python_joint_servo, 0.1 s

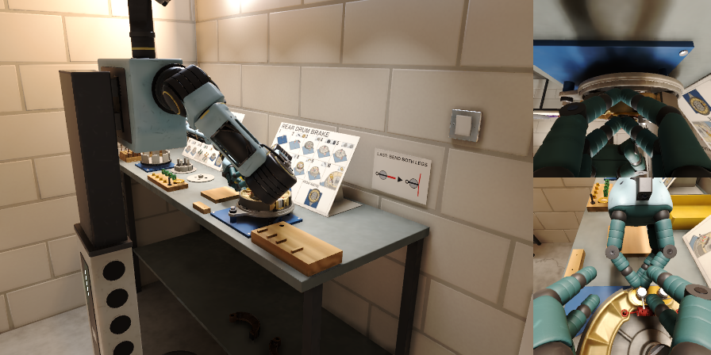R joints 28 40 -58 108 87 -48 36, 377 27 114, -3 83 -56, 100 3 0, 54, tips 19 -35 131, 19 35 131, -19 37 131, -19 -35 131. L joints 45 55 -79 106 -76 37 27, 400 63 84, 3 -77 -64, 100 4 0, 0, tips 19 5 131, 19 -7 132, -19 -6 131, -19 6 131. Torso joints 815. Base. Camera -309 -1103 527, 54 79 -29, 82 -57 0
right.servo_j([0.497, 0.699, -1.021, 1.880, 1.519, -0.830, 0.620])
right.gripper.move(0.054)
right.move_thumb(0.019, -0.035, 0.131)
right.move_index(0.019, 0.035, 0.131)
right.move_middle(-0.019, 0.037, 0.131)
right.move_ring(-0.019, -0.035, 0.131)
left.servo_j([0.791, 0.963, -1.372, 1.850, -1.330, 0.652, 0.473])
left.gripper.move(0.000)
left.move_thumb(0.019, 0.005, 0.131)
left.move_index(0.019, -0.007, 0.132)
left.move_middle(-0.019, -0.006, 0.131)
left.move_ring(-0.019, 0.006, 0.131)
torso.move(0.815)
base.move(0.000, 0.000, 0.000)

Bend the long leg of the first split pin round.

right.servo_j([0.497, 0.691, -1.026, 1.882, 1.507, -0.827, 0.633])
right.move_middle(-0.019, 0.034, 0.131)
left.servo_j([0.794, 0.958, -1.376, 1.845, -1.339, 0.652, 0.480])
left.move_thumb(0.019, -0.002, 0.128)
left.move_index(0.019, 0.004, 0.127)
left.move_middle(-0.019, 0.001, 0.127)
left.move_ring(-0.019, -0.003, 0.127)
